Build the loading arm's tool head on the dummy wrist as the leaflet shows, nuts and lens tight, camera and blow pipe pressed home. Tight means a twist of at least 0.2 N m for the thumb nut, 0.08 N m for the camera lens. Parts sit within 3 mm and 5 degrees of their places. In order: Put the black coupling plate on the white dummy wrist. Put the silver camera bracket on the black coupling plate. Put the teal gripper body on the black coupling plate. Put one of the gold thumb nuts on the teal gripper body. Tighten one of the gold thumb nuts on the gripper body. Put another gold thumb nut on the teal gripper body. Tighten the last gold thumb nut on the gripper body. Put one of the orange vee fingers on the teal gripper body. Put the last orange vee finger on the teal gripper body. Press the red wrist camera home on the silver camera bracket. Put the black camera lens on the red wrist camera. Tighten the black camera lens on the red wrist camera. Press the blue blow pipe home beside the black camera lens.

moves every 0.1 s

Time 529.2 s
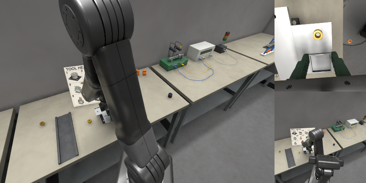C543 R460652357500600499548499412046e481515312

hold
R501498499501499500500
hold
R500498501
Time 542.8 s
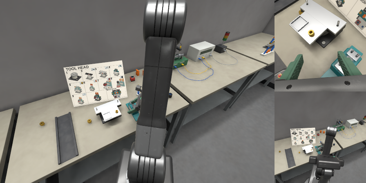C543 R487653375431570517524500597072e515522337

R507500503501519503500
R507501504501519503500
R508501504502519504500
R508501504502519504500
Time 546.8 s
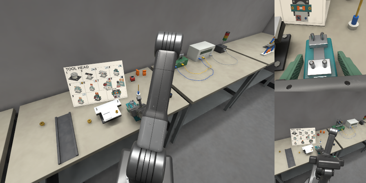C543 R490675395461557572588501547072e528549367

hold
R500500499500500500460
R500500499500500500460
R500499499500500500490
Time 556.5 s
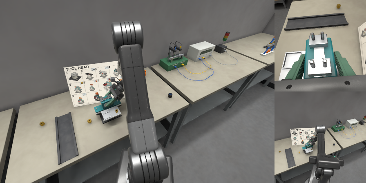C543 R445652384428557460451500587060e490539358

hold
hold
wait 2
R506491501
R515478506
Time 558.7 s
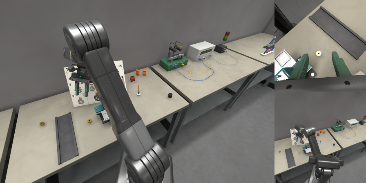C543 R414630377490583445402500518048e461535339

R462500490507483500500
R462500490507483500500
R462500490508483500500
R462500491508483501500
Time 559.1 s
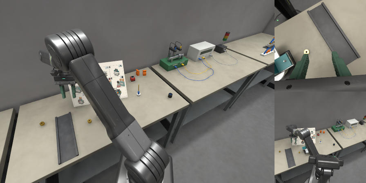C543 R397631374504589454400500492048e450540334

R462501491508483502500
R461502491507483502500
R461505491507482502500
R462509492508482503500
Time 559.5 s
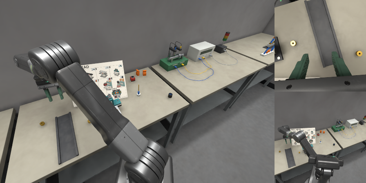C543 R380632370512593466406500467048e438547330

R464515492507483504500
R466519492507483504500
R468525494507483504500
R470528494507483505500
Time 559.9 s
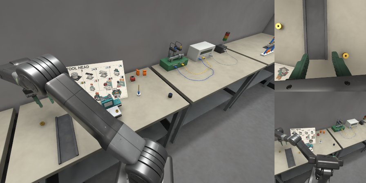C543 R365640367514597479418500443048e428556326

R473531495506483505500
R474532495506482505500
R474533495505482506500
R474532494505483507500
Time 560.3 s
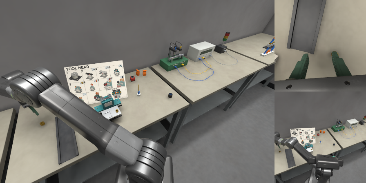C543 R353654365511599491435500424048e421565322

R475532495505483507500
R474532495505483507500
R477530496504485506500
R483526496503488505500
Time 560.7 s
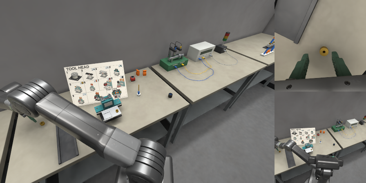C543 R342668363503600499456500410048e415575320

R490517498501492504500
R496507499
hold
hold
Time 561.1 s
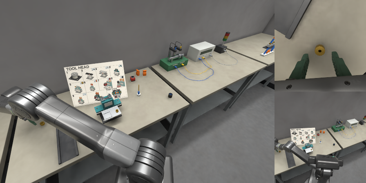C543 R339673363500600500462500407048e413578319

hold
R502508500
R502516500501500500500
R502518499
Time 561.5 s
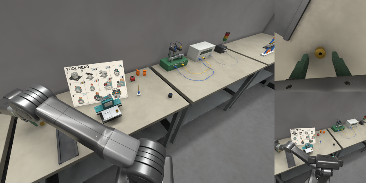C543 R339677363500600500462500407048e413579319

R501514499
R501510500
R501506500
hold
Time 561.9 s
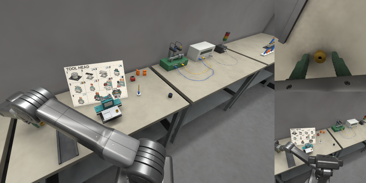C543 R340682363500600501462500407048e412582320

R502501499
R501500499500500500460
R501499500500500500460
R501499500500500500460
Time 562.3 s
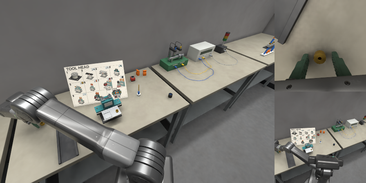C543 R340682363500600501462500407048e412582320

hold
R501499499500500500460
R501499499500500500475
R501498500
R501495500
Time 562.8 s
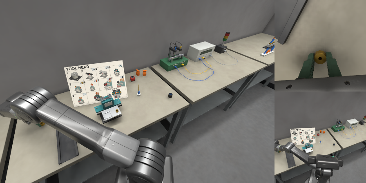C543 R340682362500600500462500407024e412582320

R501490500
R501483499
R501478500
R501484500
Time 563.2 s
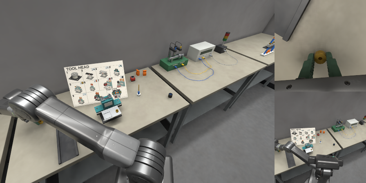C543 R340676363500600501462500407024e413579319

hold
hold
hold
hold
R514481497
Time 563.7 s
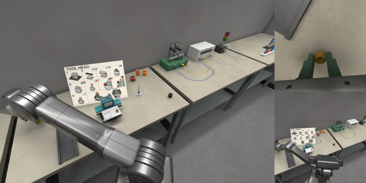C543 R340674363500600500462500407024e413578319

R526464495500499500500
R535454493
R539458492
R540458493500499500500
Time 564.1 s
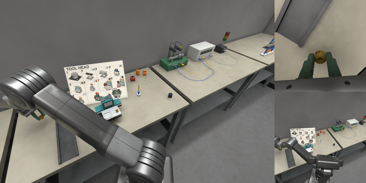C543 R352658360500600501463500407024e424557317

R540459493
R540459492499499499500
R541460493499499499500
R545464495500499499500
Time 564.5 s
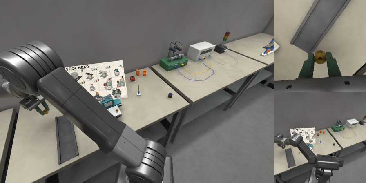C543 R369641357499600500465500407024e439538313

R549469498500499500500
R552476502500499500500
R554484505500499499500
R556492508500499499500
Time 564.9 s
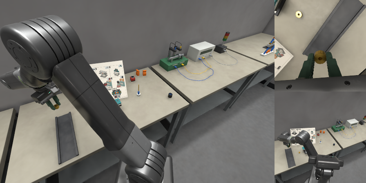C543 R391631358499600500466500406024e456525310

R556497510500499499500
R557499511500499500500
R557499511500499500500
R557499511500499499500
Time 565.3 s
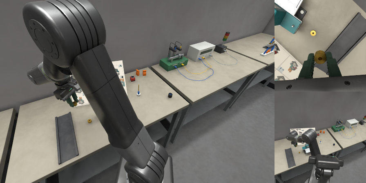C543 R415630363499600500467500406024e470518309

R556499511500499499500
R556500511
R557499511500499500500
R557499511500498499500
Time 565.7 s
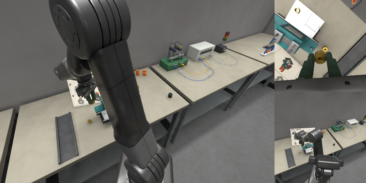C543 R438630368499600500469500405024e482514308

R556499511
R556500512501499499500
R555502514
R547510522500499500500
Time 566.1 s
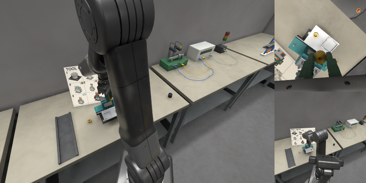C543 R462630373499600500470500404024e491512308

R534518532
R512526539500499499500
R493530539501499499500
R485531534
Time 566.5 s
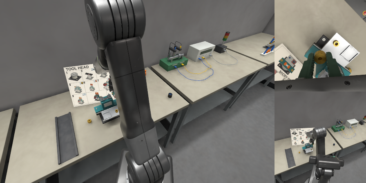C543 R468640388500600500472500404024e486518323

R486529526501499500500
R492524515
R496519505
R499510500
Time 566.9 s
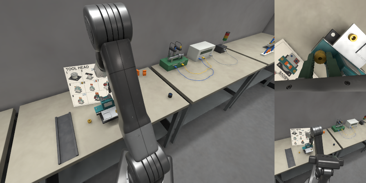C543 R465651395500600500473500404024e480524334

R500503499
hold
hold
R500500499
R500502498
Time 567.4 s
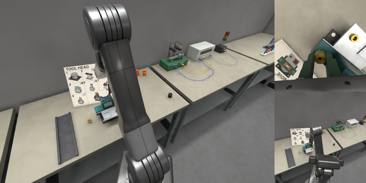C543 R464652395500600500473500404024e480525335

R500503498
R500502499
R501502499
R501502499
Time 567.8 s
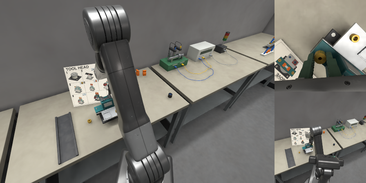C543 R464654395500600500473500404024e479525335

R501503499
R501503499
R501503499
R501503499
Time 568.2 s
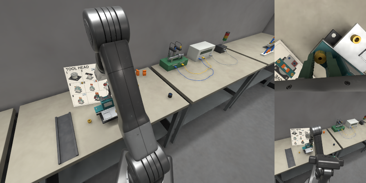C543 R464656395500600500473500404024e479526336

hold
hold
R501502499499523500500
R501502499499545500500
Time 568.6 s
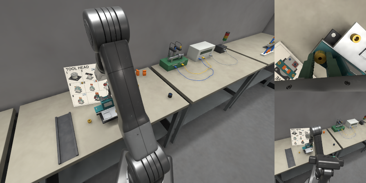C543 R464656395500600500461500408024e479526337

R501502499500555500500
R501502499500556500500
R501502499499556500500
R501502499500556500500
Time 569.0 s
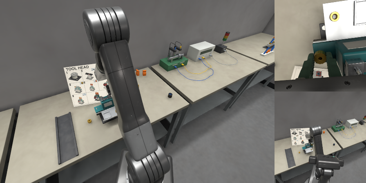C543 R464656395500600500407500464024e479526337

R501502499500557501500
R501502499500557501500
R501502499500556500500
R501502498500556500500
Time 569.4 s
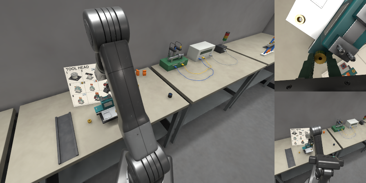C543 R464656395500600500410500544024e479526337

R501502498500557501500
R501502498500557501500
R501502498500556500500
R501502498500556500500
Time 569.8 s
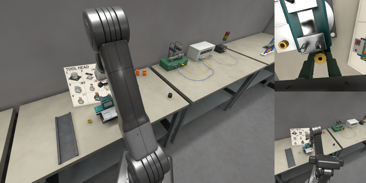C543 R464656395500600500472500596024e479526337

R501502498500556501500
R501502498500557501500
R501502498500557500500
R501502498500553500500
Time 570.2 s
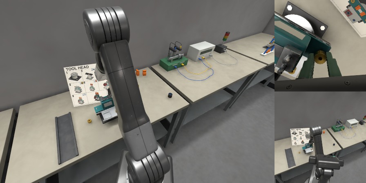C543 R464656395500600501551500586024e479526337

R501501498500533500500
R501501498499513500500
hold
hold
